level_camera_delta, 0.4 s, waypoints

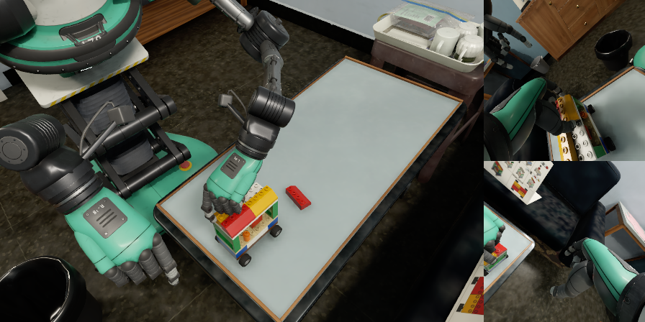R -167 437 200, 0 100 0, 77 0 -64, 53, tips 15 0 124, 15 93 125, 6 44 74, -10 40 66, -21 39 60. L -75 547 355, -4 100 -6, 73 7 68, 38, tips 14 -11 124, 15 -83 125, 7 -45 63, -10 -43 56, -22 -42 51. Camera 699, -6 76 65, 100 8 0

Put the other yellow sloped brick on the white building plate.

R501501499500500500500t500500500i500501500m500500499r500500499l500500500 L500514499510500490485t503466493i504535492m500500500r500500500l500500500
